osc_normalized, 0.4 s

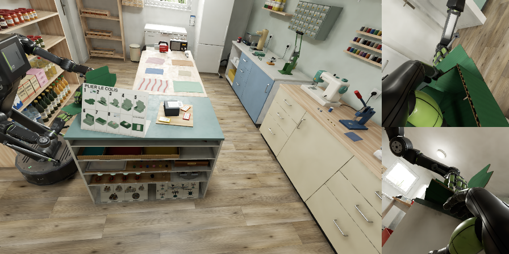R 384 -212 797, 38 83 -40, 17 37 91, 76, tips 15 1 125, 21 92 125, 4 92 125, -12 92 122, -28 94 108. L 476 -76 890, 1 -26 -97, 56 80 -21, 96, tips 15 15 122, 21 -105 125, 4 -109 124, -13 -110 120, -28 -106 101. Base. Camera 1001 -1382 1701, 21 75 -63, 98 -17 12

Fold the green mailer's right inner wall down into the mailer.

[0.000, 0.000, 0.000, 0.000, 0.000, 0.000, -0.57, 0.000, 0.000, 0.000, 0.000, 0.000, 0.000, 0.000, 0.000, 0.000, 0.000, 0.000, 0.000, 0.000, 0.000, 0.000, -0.001, -0.001, -0.025, 0.000, 0.000, 0.000, -1.00, 0.000, 0.000, 0.000, 0.000, 0.000, 0.000, 0.000, 0.000, 0.000, 0.000, 0.000, 0.000, 0.002, -0.008, -0.007, 0.000, 0.000, 0.000]
